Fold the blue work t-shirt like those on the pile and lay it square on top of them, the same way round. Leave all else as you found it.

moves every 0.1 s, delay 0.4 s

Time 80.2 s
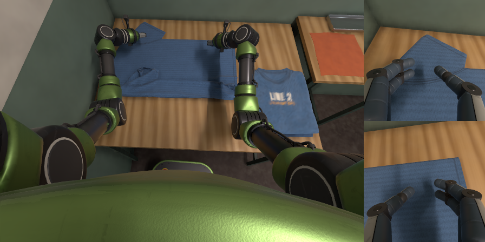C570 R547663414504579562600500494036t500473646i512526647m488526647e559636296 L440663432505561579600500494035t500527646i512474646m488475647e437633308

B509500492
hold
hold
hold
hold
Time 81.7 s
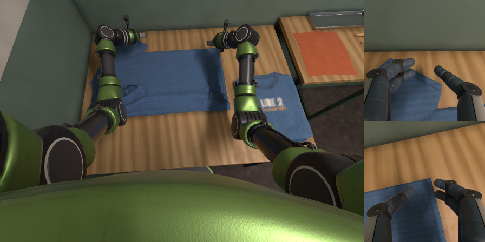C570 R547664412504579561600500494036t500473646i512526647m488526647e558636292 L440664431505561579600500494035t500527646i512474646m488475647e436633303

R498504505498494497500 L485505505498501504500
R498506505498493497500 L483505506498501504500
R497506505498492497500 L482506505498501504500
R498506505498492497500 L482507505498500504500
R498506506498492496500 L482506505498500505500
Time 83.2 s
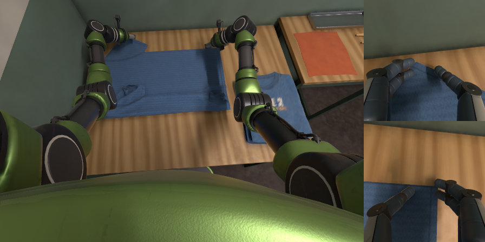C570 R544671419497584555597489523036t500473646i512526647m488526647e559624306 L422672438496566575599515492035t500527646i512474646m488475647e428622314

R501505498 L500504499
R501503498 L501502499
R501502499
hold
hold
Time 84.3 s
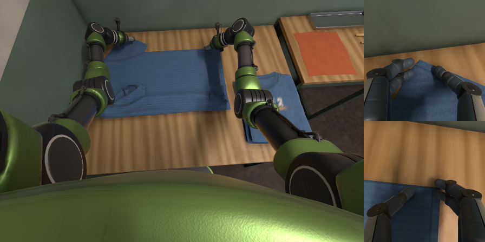C570 R544676419496584554596488525036t500473646i512526647m488526647e559624307 L420676438496567574598516492035t500526645i512474646m488475647e427620316

R496502498500496497500t500505500i500494500m500495500 L500501499500504504500t500496500i500504500m500505500
R495501498500496497500t500505500i500494500m500495500 L500501498500504504500t500496500i500504500m500505500
R496501498500496497500t500505500i500494500m500495500 L500501498499503504500t500496501i500504501m500505500
R497501498500497498500t500505500i500494500m500495500 L500501498499502503500t500496501i500504501m500506500
Rt500505500i500494500m500494500 Lt500496500i500505500m500506499
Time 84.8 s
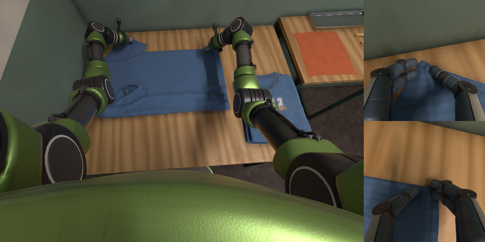C570 R542676419496584554594485531019t500482646i512518647m488519647e558623308 L420676438496567575597521487020t500518645i512481646m488482647e427619317

Rt500505500i500494500m500494500 Lt500495500i500506500m500507500
Rt500505500i500494500m500494500 Lt500494499i500506499m500507499
Rt500505500i500494499m500493499 Lt500495500i500506500m500507499
Rt500505500i500494499m500493499 Lt500495500i500506500m500508499
Rt500505500i500495500m500493499 Lt500496500i500505500m500508499
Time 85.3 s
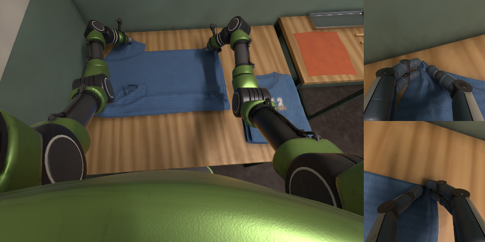C570 R540676419497584554592481535006t500490646i512509647m488515647e557623308 L420676438495567574595525483009t500512646i512487647m488486647e427619317

Rm500493500 Lt500495500i500506500m500509499
Rt500506497i500495498m500495498 Lt500495500i500506500m500510498
Rt500516491i500486493m500486494 Lm500510498
Rt500525484i500479488m500479489 Lt500494497i500506497m500510496
Rt500526483i500478487m500477488 Lt500483491i500514493m500518492
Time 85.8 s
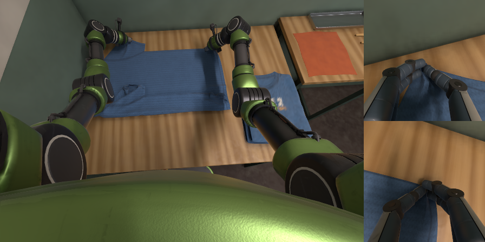C570 R541675419497584555592481535000t500495646i512504648m488511647e557623308 L420675438495567574595526483000t500506646i512494647m488489649e427619317

Ri500479488m500477489 Lt500475484i500521488m500526487
Lt500474483i500523487m500527486
Rt500524485
Lt500479486
Li500520489
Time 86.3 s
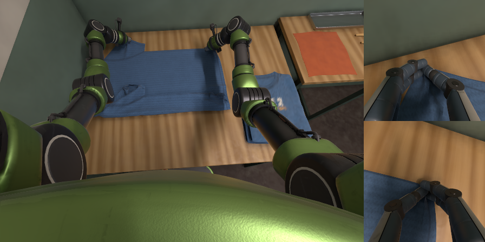C570 R540675419497584555592481535000t500499644i512501646m488509647e557623308 L419675439495566575595526483000t500502645i512497647m488491649e427619317

Rm500478489
hold
L503502498
R501500498500501501500 L503497497500500499500
R501497498501501501500 L502491495500499498500
R501495497502502502500 L501484492501498497500t500481487
R502493495502503503500 L501479490502498497500i500518489
R503491494503503503500 L501478487502498497500
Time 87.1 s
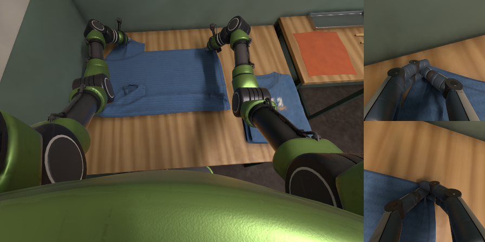C570 R540675419496584555592481535000t500499644i512500646m488509647e557623308 L420675438495567574595525483000t500497643i512501646m488497647e428619317

R503490494503503503500 L501477486502498497500
R504492493503503503500 L501477485502497497500
R505492493503504503500 L501477484502497497500t500508503i500495501m500498500
R505492493503504503500 L502477482502497497500
R505492492503504503500 L502478481503497496500m500499500
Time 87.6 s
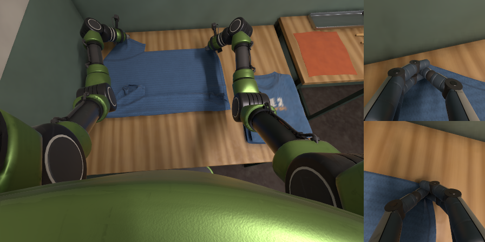C570 R541673417496582557594484530000t500499644i512500646m488509647e558627303 L420667434496565576597521487000t500497643i512501646m488498646e428626310

R506492491503503503500 L502481480503497496500
R506493491502503503500 L501482481502498497500t500503501i500499500m500503499
R505494492502503503500 L501484483502498497500i500500499
R504494493502503503500 L501485485502498497500t500502500m500504498
R504495493502502502500 L501488486t500499499i500502498m500506497
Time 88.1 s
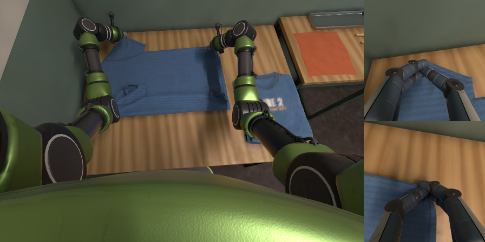C570 R543669414495579561596487524000t500499644i512500646m488509647e559631298 L421657426496563578598516492000t500500644i512498646m488495647e430633302

R503496494502502501500 L501489488501498498500t500495497i500506497m500509495
R502497496 L501494492t500489494i500511495m500514493
Lt500487492i500512494m500515492
Lt500488493m500514493
R501500499 Lt500491496i500508496m500511495
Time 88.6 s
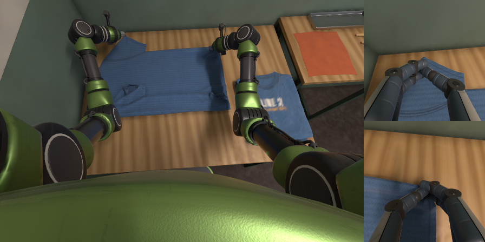C570 R545667411495577564597490520000t500499644i512500646m488509647e559635293 L421651419496561579599513496000t500500642i512499645m488496646e431637296

L501499499t500490495i500509495m500511494
Lt500492496i500508496m500510495
Lt500496498i500504498m500507497
hold
hold
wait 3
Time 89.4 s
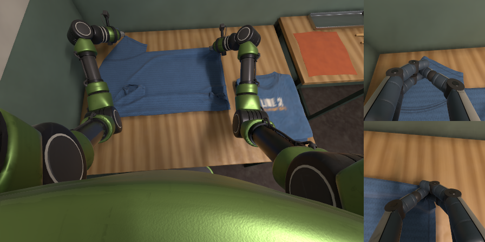C570 R545667411495577564598490519000t500499644i512500646m488509647e559635293 L421651419496561579599512496000t500499642i512500645m488497646e431637295

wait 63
L501502502499500500500m500507496
L501505505497500500500t500504501i500497500m500499499
L502508508495500500500t500519503i500481502m500486500
L502510509494500500500t500531504i500476502m500473501
L502513510494501500500t500529504i500470502m500476501
L501514510493500500500t500521501i500479500m500480500
L502515511492500500500
L502516513492500500500
L502516514492500500500
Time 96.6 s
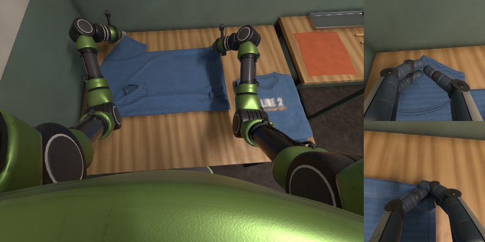C570 R545667411495577564598490519000t500499644i512500646m488509647e559635293 L421654422496566575599512495021t500520646i512483647m488481647e430634300

L501516514492500500500
L501514513492500500500
L502514512493500500500
L502513511493500500500
L502513510493500500500
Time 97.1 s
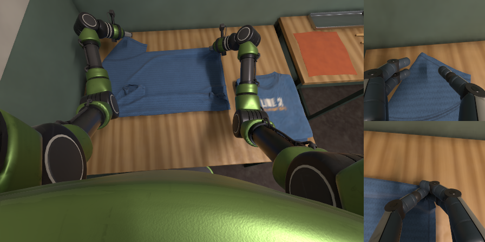C570 R545667411495577564598490519000t500499644i512500646m488509647e559635293 L422663428496575566599511494051t500534646i512466646m488466647e429626310

L502511509494500500500
L502509506496500500500
L501510503497500500500
L501511500
L500510499
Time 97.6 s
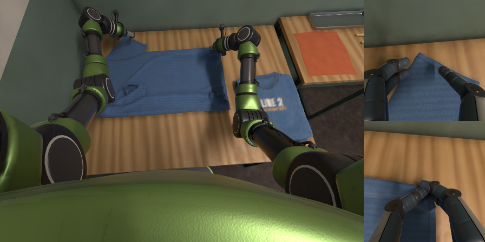C570 R545667411495577564598490519000t500499644i512500646m488509647e559635293 L422670434496582557599510492051t500535646i512466646m488466647e428615320

L501508498
L500504498
L501502498
Lt500501500
L500502498500500500500
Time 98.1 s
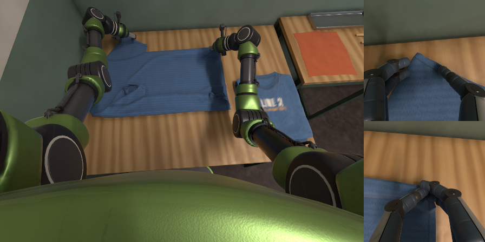C570 R545667411495577564598490519000t500499644i512500646m488509647e559635293 L423675435496584554599509492051t500535646i512466646m488466647e427610323

L500502498
hold
Lt500501500
Lt500496500i500504500m500504500
L501502498500502502500t500489500i500512500m500512500
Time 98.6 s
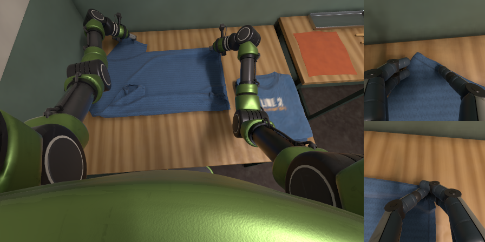C570 R545667411495576564598490519000t500499644i512500646m488509647e559635293 L422676436497584555599509492051t500534646i512466646m488466647e427610324

L501502498500504503500t500490498i500507499m500507499
L501502498499505504500t500480494i500514496m500515496
L501501498499505503500t500473489i500520493m500522493
L501500498500504502500t500478491
L501499497500502501500t500486495i500513497m500515496
Lt500498502i500504501m500506500
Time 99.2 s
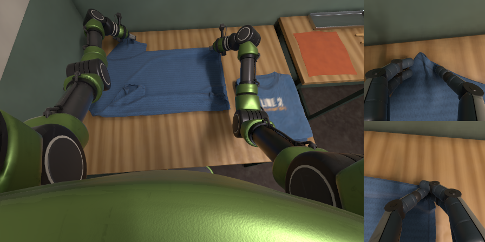C570 R545667411495577564598490519000t500499644i512500646m488509647e559635293 L422676436497584555599511489035t500526644i512475646m488473646e427609325

Lt500504504i500499503m500501502
L501499498t500508505i500495503m500497503
Lt500508505i500495503m500496503
hold
Lt500503502i500497502
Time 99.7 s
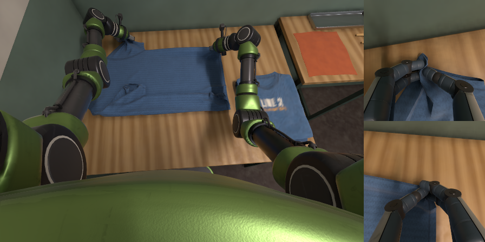C570 R545667411495577564598490519000t500499644i512500646m488509647e559635293 L423676435497584554598513485000t500506639i512491642m488490642e427608325

Lt500500501i500499501
hold
Lt500497499i500502499m500499501
L500501498500501501500t500494497i500505498m500502500
L500501498500502502500t500495498m500501501
L500501497500503502500
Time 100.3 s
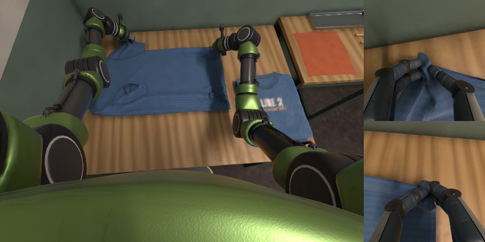C570 R545667411495577564598490519000t500499644i512500646m488509647e559635293 L423676436497584554598513485010t500514645i512486646m488489644e427608325

L501501497500503501500t500499500i500501500
hold
Lt500501501i500499501m500498501
Lt500502501i500498501
Lt500502501m500497502
Lt500502501i500498501
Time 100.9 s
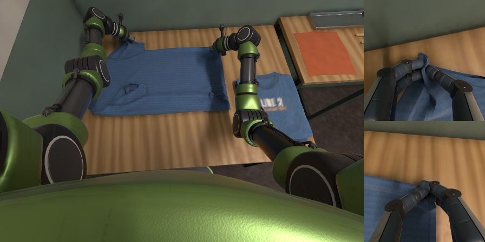C570 R545667411495576564598490519000t500499644i512500646m488509647e559635293 L423676435497584555597516482003t500510643i512490645m488490644e427607326

Lt500502501
Lt500497499i500502500m500501501
Lt500487494i500510496m500507498
L500502497t500479489i500516493m500514495
L500502497500500500500t500480489i500516492m500516493
hold
Li500513494
hold
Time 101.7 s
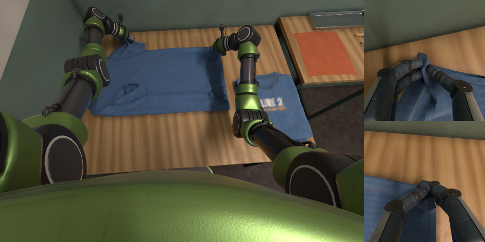C570 R545667411495577564598490519000t500499644i512500646m488509647e559635293 L422676435497584555597516482000t500507642i512492644m488491644e427607326

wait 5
L501498496
L501494495502499499500
L501489494503498499500
L500485492503498498500t500485492i500511495m500513494
L500484490503498498500t500491496i500507497m500509497
L501484490504498498500t500495498i500503499m500505498
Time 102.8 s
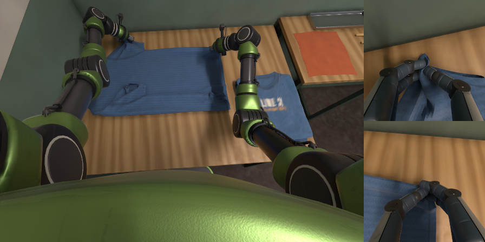C570 R545667411495577564598490519000t500499644i512500646m488509647e559635293 L422676435497584554597516481000t500506642i512494644m488492644e427609324

L502484489504498499500t500496499m500505499
L502483488504498499500i500503499
L502483487504498498500t500495498
L501483486504498498500t500494498i500504499
L501483485504498498500m500506498
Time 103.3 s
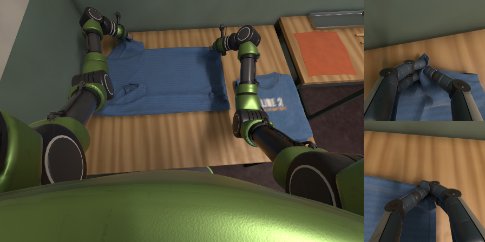C570 R545667411495577564598490519000t500499644i512500646m488509647e559635293 L423670432497581559598514486000t500506642i512493644m488492644e428620316

L501483484505497498500
L501483483505497497500i500505498
L501483482505497497500t500493497
L500483481505497498500
L501484480505497498500
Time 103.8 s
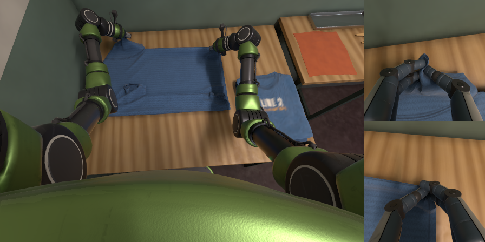C570 R545667411495577564598490519000t500499644i512500646m488509647e559635293 L423662426497577564599512490000t500506643i512493645m488492645e430628308

R502497496501501502500 L501484478505497498500m500507497
R503495492502502503500 L501483477505498497500
R505493489503503503500 L502483476506497497500
R504492489503504503500 L502484475506497497500
R504493488503504503500 L502485474506497498500
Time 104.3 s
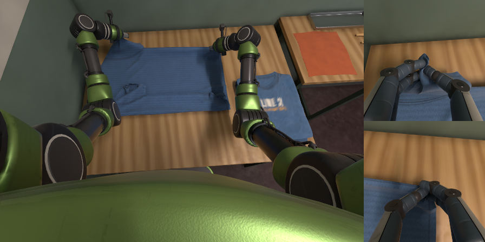C570 R545667411495576564598490519000t500499644i512500646m488509647e560635292 L423655418497572569600509495000t500506643i512493645m488492645e431635298

R503493488503504504500 L501485472505497498500
R502494487503504504500 L502486471505497497500
R501494487503504504500 L502486469506497497500
R501495485503504503500 L502488467506497497500t500491496i500507497m500509497
R502496484504504503500 L501491466506497498500t500493497i500505498m500507497
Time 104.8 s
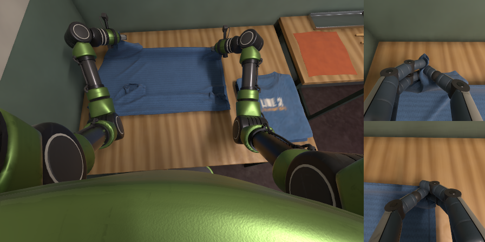C570 R547664407495574568599494514000t500499644i512500646m488509647e560639286 L424647407496566575600505501000t500506643i512493645m488492645e433642287

R502498483504503502500 L502496466504498498500t500492497i500506498m500508497
R501501484504502502500 L502501467503499499500t500493497i500505498m500507497
R501503484504500501500 L502505468502500500500
R501504485504500500500 L502508469502500500500i500506498
R501504485504500500500 L502509470502500500500
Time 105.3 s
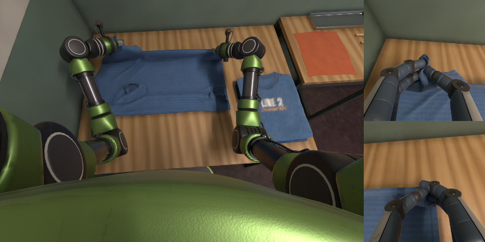C570 R547662401495570571600499507000t500499644i512500646m488509647e560644277 L424642393495559580600500506000t500506643i512493645m488492645e437648273

R501504486503500500500 L501510470502500500500
R501505487503500500500 L501511472502500501500
R501505488504500500500 L501513474502500500500
R501506488504500500500 L501513477502500500500
R500506489504500500500 L501513478502500500500
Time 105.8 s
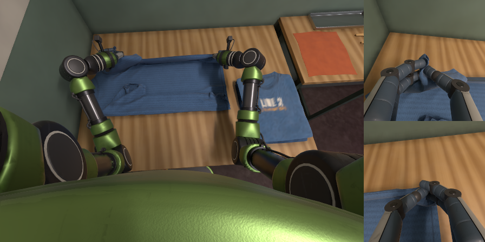C570 R548663394495565576600500506000t500499644i512500646m488509647e559647269 L425645379495556582600500506000t500506643i512494645m488492645e441651258

R500506489503500501500 L501513479502500500500
R501506490503500501500 L501513480502500500500
R501506491503500500500 L501514481502500500500
R501505492503500500500 L501513482
R501505492503500500500 L501514483502500500500
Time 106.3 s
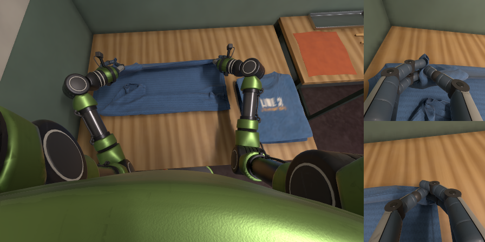C570 R548666389495561579600500507000t500499644i512500646m488509647e558649261 L425651368495554584600500506000t500506643i512494645m488492645e447651246

R501506492503500500500 L500514484
R501506492503500500500 L500515485502500501500
R501506492503500500500 L500515486
R501507493503500500500 L501515486501500500500
R501507494503500500500 L501514487501500500500
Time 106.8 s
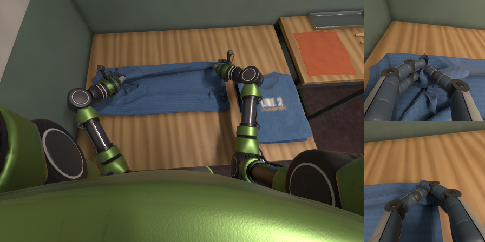C570 R548669386495557582600500507000t500499644i512500646m488509647e558650256 L426657360495551586600500506000t500506643i512494645m488492645e452651238

R500507495503500500500 L501514489502500500500
R500506495 L501514490
R500505496502500501500 L501514491
R500505496502500501500 L501513493501499500500
R500505497502500500500 L500512495
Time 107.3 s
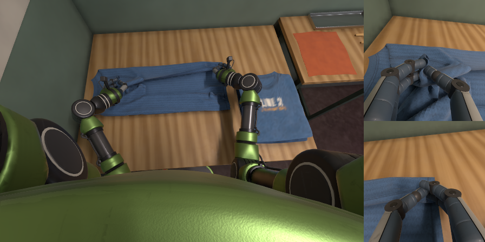C570 R548672383495554584600499507000t500499644i512500646m488509647e557651252 L426664354495549587600500506000t500506643i512494645m488492645e456649232

R500505498502500500500 L500511496501500500500
L500507497
R500503498
hold
hold
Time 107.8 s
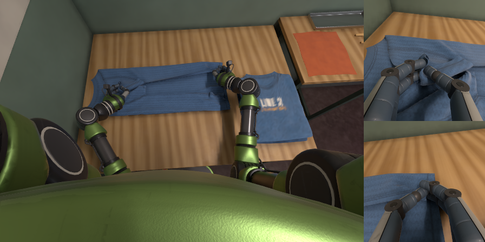C570 R548674382494551586600500507000t500499644i512500646m488509647e557651250 L426671352494548588600500507000t500506643i512494645m488492645e459648229

hold
R500502496 L500500499
R501501493
R501500489 L500501498
R501499488 L500501497
R501499488 L500501497
R501499489 L501501498
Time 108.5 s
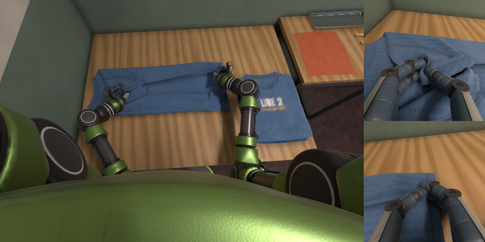C570 R549674381494550587600500507000t500499644i512500646m488509647e557651249 L426672351495547588600500506000t500506643i512494645m488492645e459648229

hold
R500499496
L500500499
hold
hold
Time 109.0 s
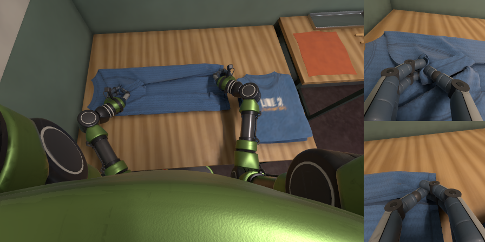C570 R549674377494550586600500507000t500499644i512500646m488509647e556651244 L426673351495547588600500506000t500506643i512494645m488492645e459648228

Rt500519488i500485491m500481491 Lt500496498i500503498m500505498
Rt500500497i500503498m500497497 Lt500507501i500492500m500494500
Rt500481501i500524501m500515500 Lt500520502i500480501m500482501
Rt500475502i500529501 Lt500524502i500477501m500478501
Rt500475502i500525501m500523500 Lt500519501m500480501
Rt500482501i500514500m500520500 Lm500486500
Rt500491500m500509500
Rm500501500 Lt500501500
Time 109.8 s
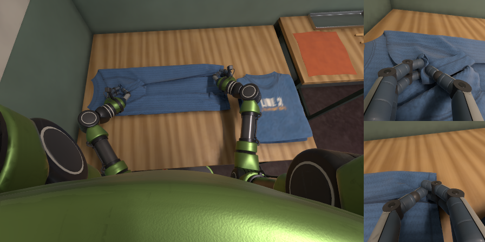C570 R549674376494550586600500507005t500491644i512511646m488514646e556651244 L426673351495547588600500506018t500518645i512482646m488483646e459648228

Rm500497500
hold
Lt500496499i500503500m500503500
Lt500493499i500505500m500506500
Lt500491498i500507499m500507499
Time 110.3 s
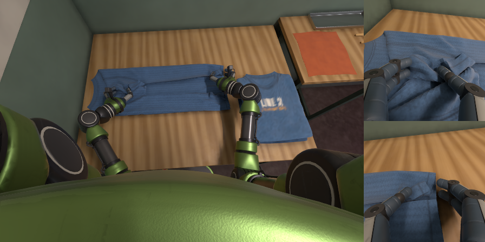C570 R549674376494550586600500507046t500469646i512530647m488532646e556651244 L426673351495547588600500506047t500532645i512470646m488466646e459648228

Lt500494499
Lt500497500i500503500m500503500
Lt500500501
hold
hold
R500499498 L500498498
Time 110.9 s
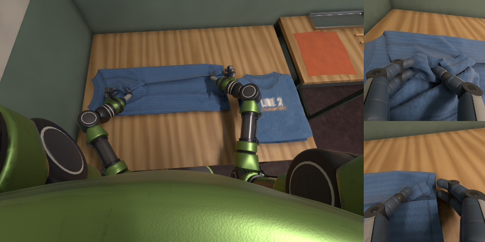C570 R549674376494550586600500507045t500469646i512530647m488531646e556651244 L426673351495547588600500506031t500523644i512476645m488473645e459648228

R500497497 L500495496
R501494495 L500492494t500501501
R501491492 L500489494
R501487489499500500500 L501486495
R501484487497500500500 L502483497498500500500
R501480485494500499500 L504480500496500500500t500507500i500493501m500496501
R501478482491500499500 L508478503493500500500
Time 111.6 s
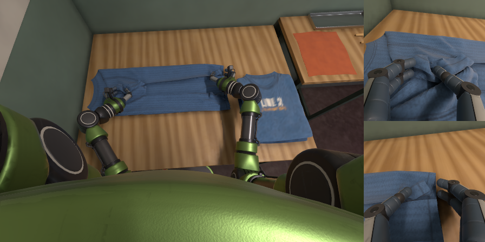C570 R549673375494550586600500507045t500468646i512530647m488531646e556651243 L426671349495547588600500506032t500524645i512477646m488474646e460648227

R501477481489500499500 L512477504493500499500
R501479480489500499500 L512478505493500499500m500498500
R501484484492500500500 L510483504495500499500
R500491491496500500500 L505490502
R500496496
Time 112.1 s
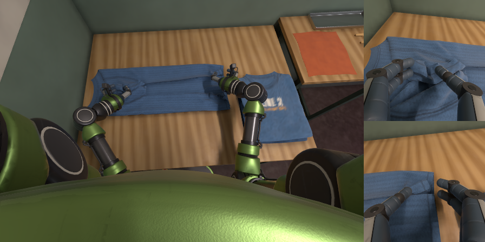C570 R549665369495557582600500507045t500468646i512530647m488531646e556651241 L428663349495552585600500506042t500530646i512471647m488471647e458648229

hold
hold
hold
hold
R500498500 L500498499
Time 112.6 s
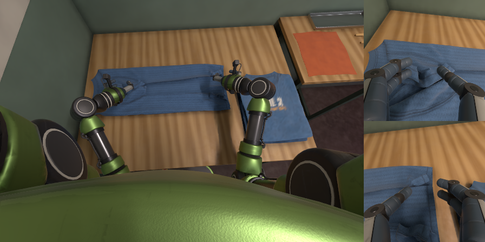C570 R550660364495564576600500507045t500468646i512530647m488531646e556651242 L431658351495557582600500506045t500532646i512470647m488470647e455649230

R500493500e500494501 L500494499e500494500
R500486499e500487500 L500487499e500487500
R500479499e500480500 L500479499e500480500
R500474499e500477501 L500473499e499477501
R500469499e500476502 L500469499e499476502
R500471499e500475502 L500471499e499476502
R500473499e500476501 L501474499e499476501
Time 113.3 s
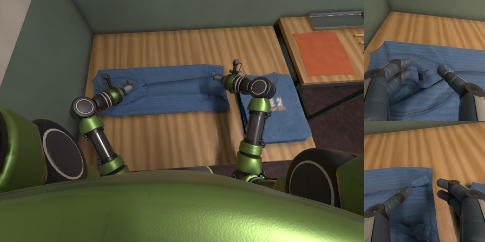C570 R550660364495564576600500507045t500468646i512530647m488531646e556650242 L431658351495557582600500506045t500532646i512470647m488470647e455648230

R500477499e500476500 L501477499e500476500
R500476499e500476500 L500477499e500476500
R500476499e500476500 L500476499e500476500
R500475499e500476500 L500475499e500476501
R500475499e500476500 L500475499e500476500
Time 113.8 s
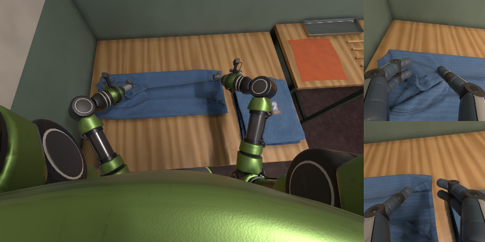C570 R550658364495564576600500507045t500468646i512530647m488531646e556650242 L431656351495557582600500506045t500532646i512470647m488470647e455648231

R500476499e500476500 L500476499e500476500
R500476499e500476500 L500476499e500476500
R500476499e500476500 L500476499e500476500
R500476499e500476500 L500476499e500476500
R500478499e500476500 L500478499e500476500
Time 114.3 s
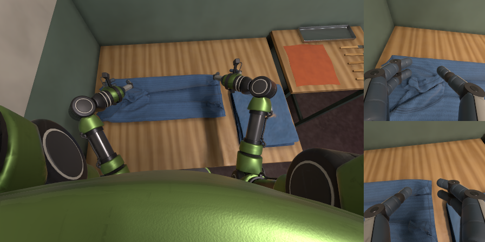C570 R550658364495564576600500507045t500468646i512530647m488531646e556650242 L432656351495557582600500506045t500532646i512470647m488470647e455648231

R500482499e500476498 L500482499e501476498
R500489499e500484498 L500489499e501483499
hold
hold
hold
